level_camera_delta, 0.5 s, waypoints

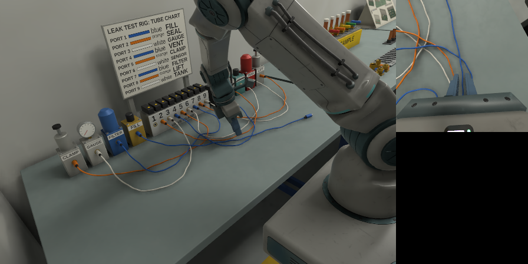R 76 459 735, 26 96 6, 23 0 -97, 14. Base. Camera 1353, -6 52 85, 99 12 0

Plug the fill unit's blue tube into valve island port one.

R501513500500500500500 B500500500
